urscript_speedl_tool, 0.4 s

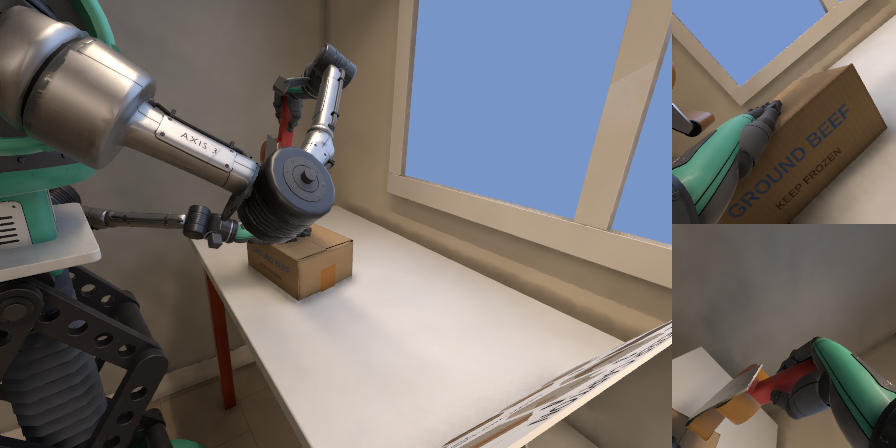R -116 51 835, -19 82 54, -61 -53 59, 16, tips 16 31 124, 20 63 126, 5 62 125, -12 57 120, -28 59 109. L -142 389 791, 44 88 17, -80 47 -36, 28, tips 50 -105 75, 27 -143 98, 4 -153 102, -18 -148 94, -40 -122 86. Base. Camera 435, 0 34 94, 100 -1 0

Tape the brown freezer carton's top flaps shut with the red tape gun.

speedl(in_tool([0.020, 0.191, 0.152, 0.30, 0.02, -0.06]), a=5) # right
rq_move(251) # right
set_thumb([0.000, 0.000, 0.000]) # right
set_index([0.000, 0.000, 0.000]) # right
set_middle([0.000, 0.000, 0.000]) # right
set_ring([0.000, 0.000, 0.000]) # right
set_little([0.000, 0.000, 0.000]) # right
speedl(in_tool([0.000, 0.000, 0.000, 0.00, 0.00, 0.00]), a=5) # left
rq_move(179) # left
set_thumb([0.000, 0.000, 0.000]) # left
set_index([0.000, -0.009, -0.012]) # left
set_middle([0.000, -0.002, -0.002]) # left
set_ring([0.000, 0.000, 0.000]) # left
set_little([0.000, -0.001, -0.004]) # left
set_base([0.000, 0.000, 0.000])
